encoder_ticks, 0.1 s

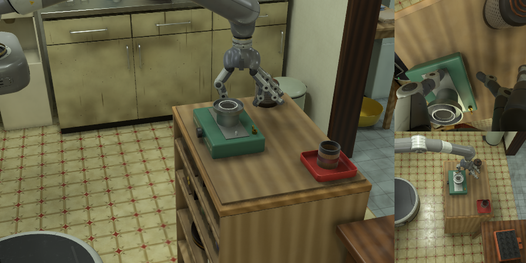R joints 19 68 20 55 -46 72 13, 773 -138 90, -2 -6 -100, 86 -51 2, 74, tips 0 -49 176, 30 124 157, 0 48 178, -30 123 159. Torso joints 833. Camera 64 -1343 803, 36 78 -51, 91 -42 0
2264,2822,2281,2671,1526,2870,2191,74,0,-49,176,30,124,157,0,48,178,-30,123,159,833

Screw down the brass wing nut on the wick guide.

2266,2794,2281,2689,1528,2880,2185,68,0,-44,169,30,124,157,0,44,174,-30,125,157,833
